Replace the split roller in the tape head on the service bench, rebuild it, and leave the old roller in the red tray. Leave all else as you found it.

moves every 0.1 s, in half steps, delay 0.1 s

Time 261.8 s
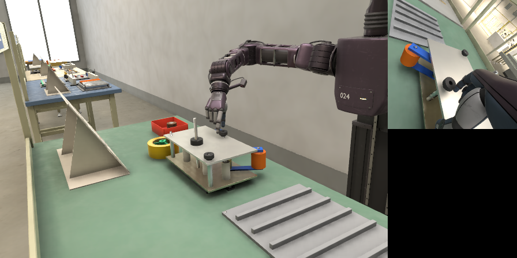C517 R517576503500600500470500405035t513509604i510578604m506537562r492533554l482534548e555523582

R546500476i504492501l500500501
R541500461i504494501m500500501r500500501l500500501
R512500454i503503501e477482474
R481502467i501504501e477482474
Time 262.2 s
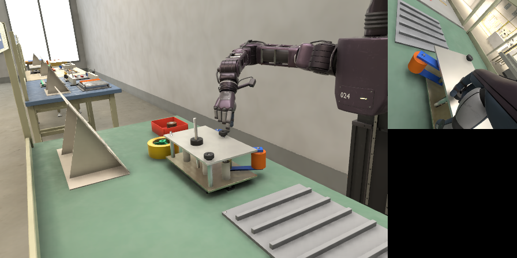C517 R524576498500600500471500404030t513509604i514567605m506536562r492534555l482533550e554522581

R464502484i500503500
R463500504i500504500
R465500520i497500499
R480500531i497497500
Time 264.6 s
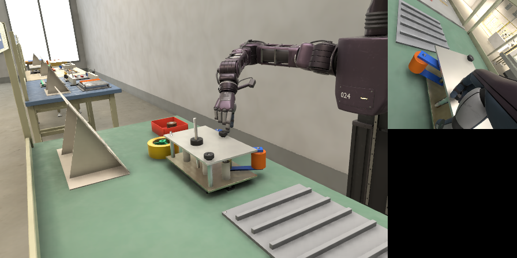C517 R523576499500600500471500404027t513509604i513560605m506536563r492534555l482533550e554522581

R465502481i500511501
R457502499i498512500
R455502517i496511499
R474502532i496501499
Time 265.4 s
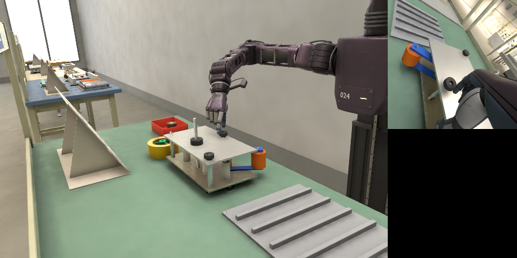C517 R518576504500600500470500405033t513509604i510573605m506536563r492534555l482533550e556524584

R542500475i503496501
R527500464
R504500460i502504500
R480502469i501505500
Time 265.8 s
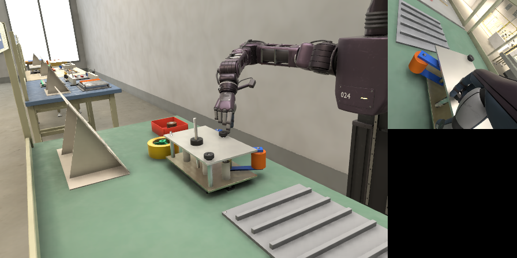C517 R523576499500600500471501404028t513509604i514564606m506536563r492534555l482533550e554523581

R465500481i499508500
R469500493i499508499
Ri496504499
hold
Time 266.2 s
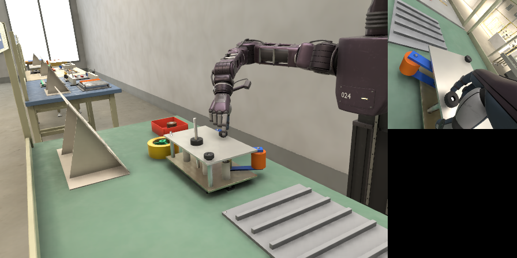C517 R518576496501600500472500404033t513509604i514574605m506536563r492534555l482533550e551522578

Ri498498500
Ri499496500
R502500499i499495500
R497502503i499495500
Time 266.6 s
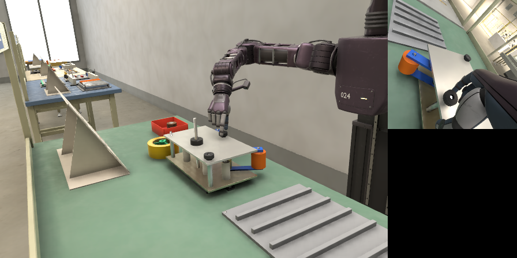C517 R518576496500600500471500404033t513509604i512574605m506536563r492534555l482533550e551522578

R493502509i500494500
R489500515i500493501
R490500523i500492501
R494500530i500491501
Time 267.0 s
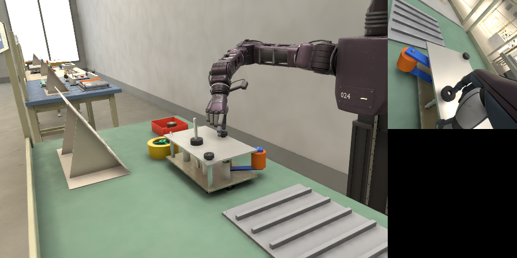C517 R516577499500600500471500404034t513509604i511574605m506536563r492534555l482533550e552523580

R509500533i501490500
R534500532
R551498515
R552498480i501503500
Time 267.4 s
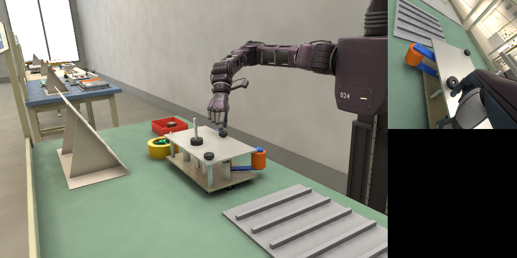C517 R521577505500600500471500404029t513509604i512564605m506536563r492534555l482533550e558525585

R534500450i501505500e478488476
R495500444i500505500e463478459
R466500457
R460500490
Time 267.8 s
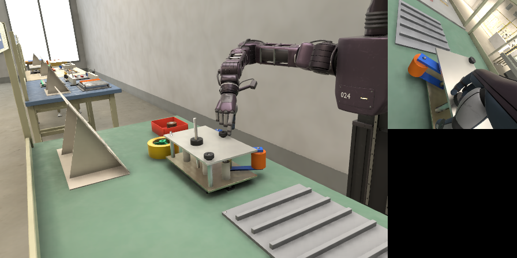C517 R522577496500600501471501404031t513509604i513570605m506536563r492534555l482533550e552522579

R467500515
R475498525
R484498525i500495500
R493500531i500492500
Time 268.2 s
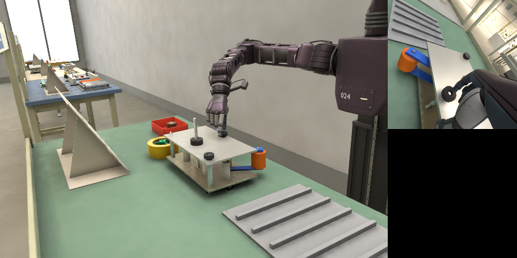C517 R516577499500600500471500404034t513509604i512576605m506536563r492534555l482533550e552522579

R509500535i500491500
R535500534i501491500
R552498518i502492500
R555498481i501497500
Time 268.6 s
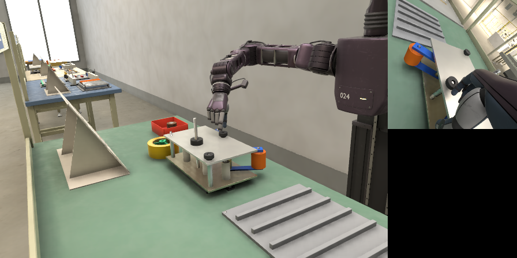C517 R521577505500600500471500404030t513509604i513567605m506536563r492534555l482533550e558525585

R534500450i500502500
R497500441i500504500
R469500458
R461500489e484490480
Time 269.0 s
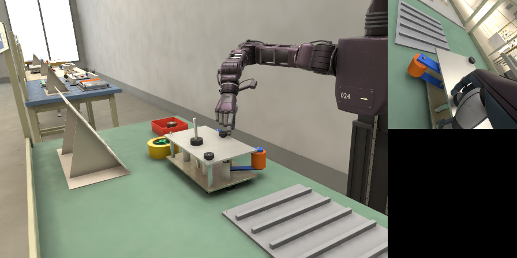C517 R522577495501600501471501404031t513509604i513569605m506536563r492534555l482533550e552523579

R467500515e499496498
R475498525
R483500528i499496500
R491500531i499492501
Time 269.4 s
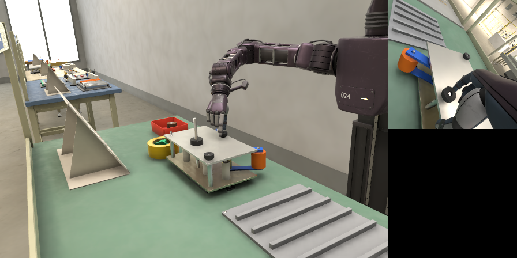C517 R516577499500600500471500404034t513509604i513576605m506536563r492534555l482533550e552522579

R507500536i499491501
R535500534i500490501
R551498517
R554498479i501499500
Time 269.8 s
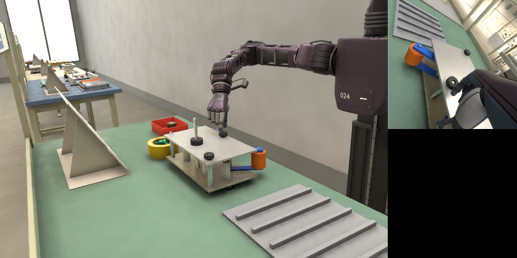C517 R521577505500600500471500404030t513509604i512566606m506536563r492534555l482533550e558525585

R534500450i501503500
R497500443
R467500459
R460500490
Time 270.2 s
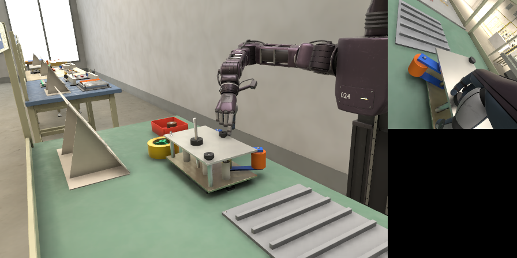C517 R523577496500600501471501404031t513509604i513569606m506536563r492534555l482533550e554523581

R466498513e499494498
R474498523i499499499
R482500526i498496499
R491500533i499493499
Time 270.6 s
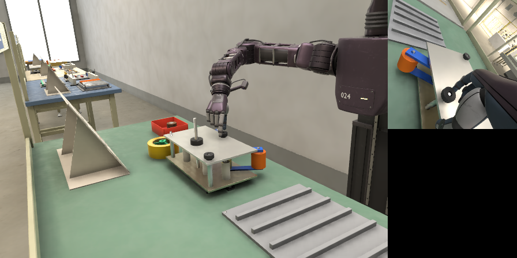C517 R516577499500600500471500404034t513509604i513576605m506536563r492534555l482533550e552522579

R507500536i499491500
R535498534
R551498517i501495501
R554498479i501500501
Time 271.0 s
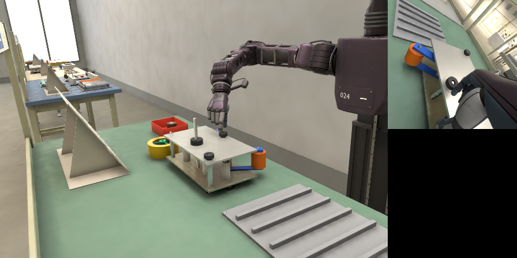C517 R520577505500600500471500404030t513509604i512567605m506536563r492534555l482533550e556524584

R534500450i501502500
R497500443i500503500
R467500459
R460500490
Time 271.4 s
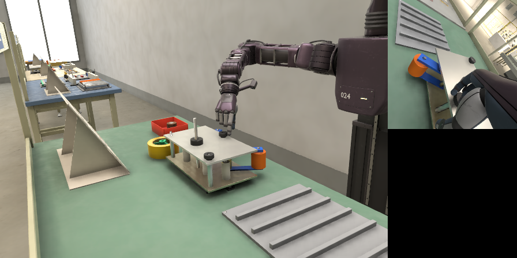C517 R522577496500600501471501404031t513509604i513569605m506536563r492534555l482533550e552523579

R466500513
R475500525
R483500528i500495500
R493500531i500493500
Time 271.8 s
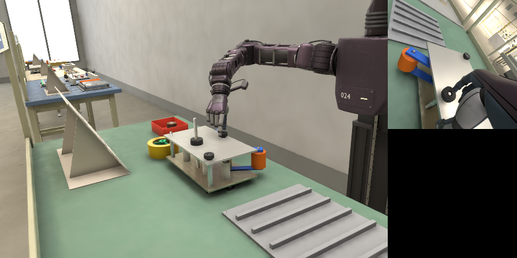C517 R516577499500600500471500404034t513509604i512576605m506536563r492534555l482533550e552523579

R509500533i500491500
R535498534i501491500
R552498518i502491500
R555498481
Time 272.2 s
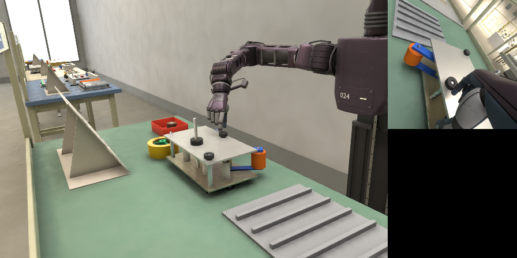C517 R521577505500600500471500404030t513509604i513567605m506536563r492534555l482533550e558525585

R537500451i500502500e482484481
R497502443
R467500453i500504500
R457502465i500502500
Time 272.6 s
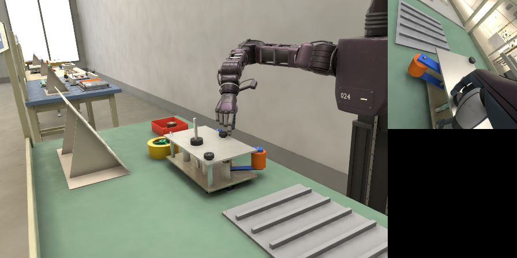C517 R522577495500600500471501404031t513509604i513568605m506536563r492534555l482533550e551522578

R464502480
R481500490
hold
hold
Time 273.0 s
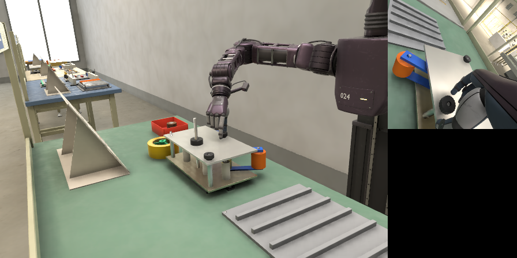C517 R517577493501600500471500404031t513509604i513569605m506536563r492534555l482533550e548521575

Rt500504500i500496500
Rt500506500i500495500
Ri500495500
Rt500504500i500496500
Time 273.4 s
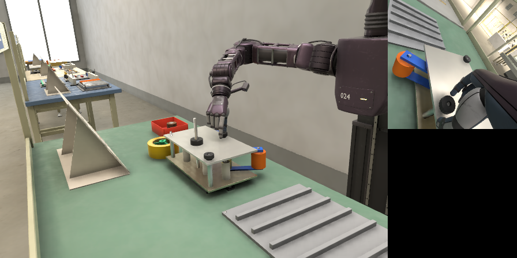C517 R517577493500600500471500404023t513514604i513564605m506536563r492534555l482533550e549521575

Rt500504500i500496500
Ri500496500
Rt500503500i500496500
Rt500503500i500496500
Rt500504500i500496500
hold
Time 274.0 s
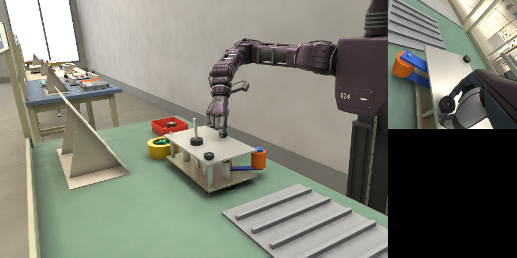C517 R517577493500600500471500404016t513519604i513559605m506536563r492534555l482533550e549521575

Rt500504500i500501500
hold
Ri500497500
Rt501515496i502483496m500500498r500500498l500500499
Rt502526490i504472489m500500497l500500498
Rt503531486i505469485r500500497l501500498
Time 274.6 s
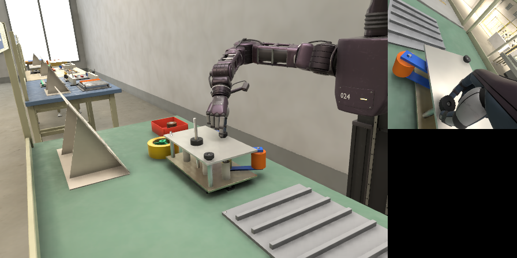C517 R517577493500600500471500404010t513523604i513556605m506537560r492534554l482533549e549521575

R502500499500502500500i505470486m500500497l501500498
R502500499500518500500t503532485i505469485r500500498l501500498
R502500499500540500500m500500497r500500498
R502500499500554500500r500500498l500500498
R501500497501558502500
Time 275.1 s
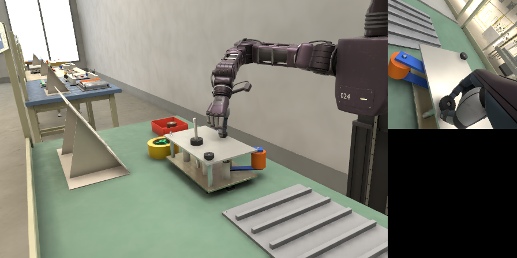C517 R517577493501600500454500411010t512524604i513556605m506537557r492534551l483533547e549521575

R501500497501560502500t506531485m500500497r500500498l500500498
R499498498500560500500
R499498498498558501500
R499498498498558501500m500501498r500501498l500501499e483490472
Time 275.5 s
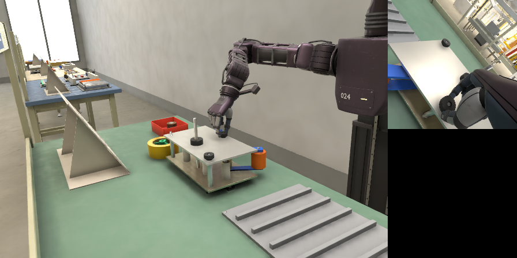C517 R517577493500600500421500438010t511523604i514556605m506537554r492534549l482533545e547521572

R501498497500558500500
R499498498500558500500
R499500498500558500500t509532485i504470486r499501499l500501499e477480451
R500500500500558500500e478466444
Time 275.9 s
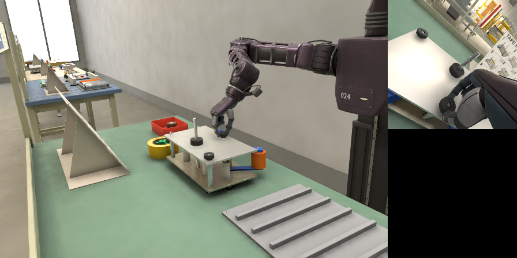C517 R517577492500600499403500475011t508523604i514555605m506538553r492535548l482534544e542518564

R502498499502560499500e481442434
R502498499502558499500t514532485r500501500e488428423
R500498500500540500500e495442444
R501498502500518500500t517533485
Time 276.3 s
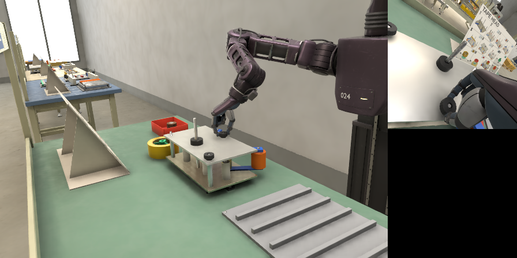C517 R517577492500600500401500514010t505523603i515555605m506538553r491536547l482535543e539506551

R501498497500504500500
R502498493i504473487
hold
Rt509521493i502483494
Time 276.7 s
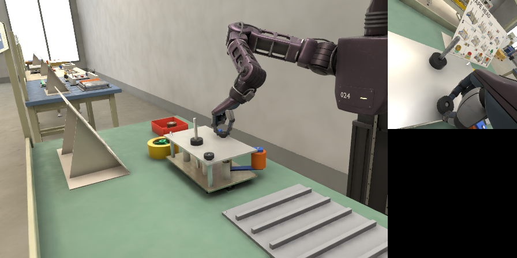C517 R517577494500600500402500519010t508523604i514554605m506538553r492536547l482535543e539505551

Rt502504499i500497499
R502496493498498501500t500498500i500501500e504490499
R502498493500492500500t501496500i500503500
R502500495500482500500t502492500i500507500m500500502r500499501l500499501
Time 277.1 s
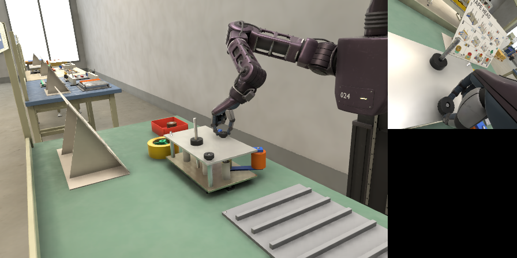C517 R517577493500600500401500517014t507520604i514556605m506538553r492536547l482535543e540504550

R503500497500474500500t505485500i500517500m500499505r500499504l500500502
R502500499500468500500t505487500i499514500m500498506r500499503l500499503
R502500499500464500500t503494500i499507500m500499506r500499506l501498503
R502500499500462500500m499500505l501499504
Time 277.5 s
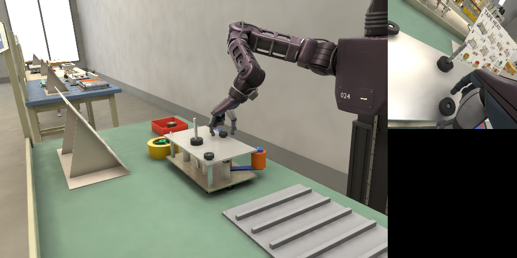C517 R517577493500600500400500495034t512507604i513571605m506536559r492534551l482534546e541505556

R504498499500462500500t501502500l500500503
R504498499499462498500r500500502l500500502e513528544
R502498499500462500500l500500501
R500500500500462500500t500500501e514536546
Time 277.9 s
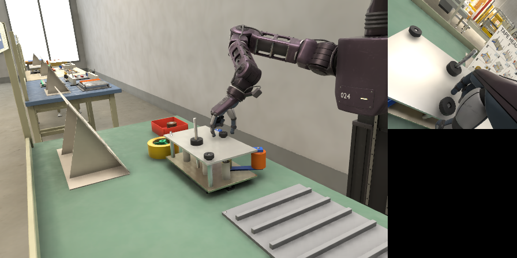C517 R517577493500600500405500468032t513509604i513570605m505536562r492534555l482533549e544510564

R500498500500462500500l500500501
R502500499500462500500e514532535
R501500497498462501500
R502500499500462500500
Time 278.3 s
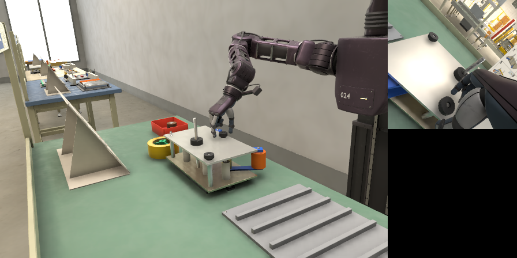C517 R517577492500600500418500443032t513508605i513570605m505536562r492534555l482533550e546516571

R502500499500462500500
R504500499499462498500e511514517
R502500499499462498500
R502500499500462500500
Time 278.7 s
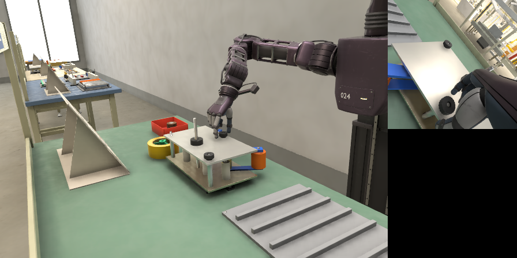C517 R517577493501600500434500425032t513508605i513570605m505536562r492534555l482533550e548517573

R502498499501462502500
R502500499500464500500
R501500497500464500500
R501498497500468500500
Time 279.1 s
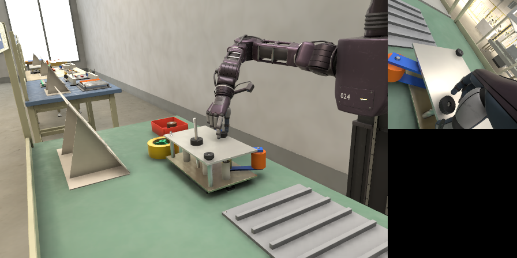C517 R517577493500600500459500409032t513508605i513570605m505536562r492534555l482533550e549518575

R501498497500476500500
R502498506500484500500
R507498523
R505496535
